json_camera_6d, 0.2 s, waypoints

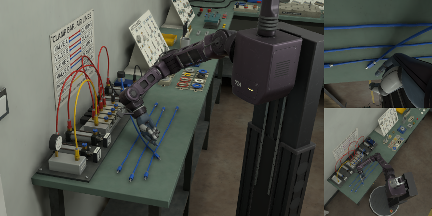R -25 126 1671, 59 58 -56, 8 65 75, 10, tips 13 23 104, 13 55 105, 5 36 63, -8 34 56, -18 33 50. Base. Camera 924, 3 -89 -45
{"arm": {"position": [-0.025, 0.126, 1.671], "rotation": [-0.801, 0.490, -0.343, 0.078, 0.655, 0.752], "gripper": 0.010, "thumb": [0.013, 0.023, 0.104], "index": [0.013, 0.055, 0.105], "middle": [0.005, 0.036, 0.063], "ring": [-0.008, 0.034, 0.056], "little": [-0.018, 0.033, 0.050]}, "base": [0.000, 0.000, 0.000]}

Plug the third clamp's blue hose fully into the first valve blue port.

{"arm": {"position": [-0.028, 0.135, 1.660], "rotation": [-0.759, 0.603, -0.244, 0.225, 0.596, 0.771], "gripper": 0.011, "thumb": [0.013, 0.023, 0.104], "index": [0.012, 0.056, 0.106], "middle": [0.005, 0.036, 0.063], "ring": [-0.008, 0.034, 0.056], "little": [-0.018, 0.033, 0.049]}, "base": [0.000, 0.000, 0.000]}
